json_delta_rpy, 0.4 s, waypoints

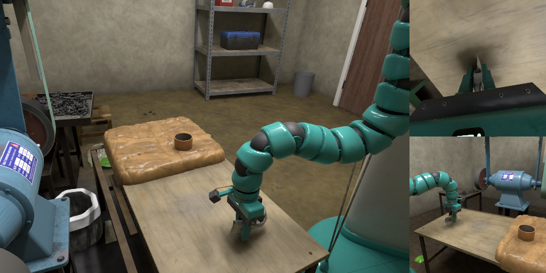R 302 -452 23, 6 7 -100, -66 -75 -9, 19. Camera 852 -350 598, -82 -35 -46, -41 91 5

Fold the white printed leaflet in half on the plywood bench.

{"arm": {"position": {"x": 0.1, "y": 0.0, "z": 0.1}, "rotation": {"roll": -0.2, "pitch": 0.0, "yaw": 0.1}, "grip": 0.06}}
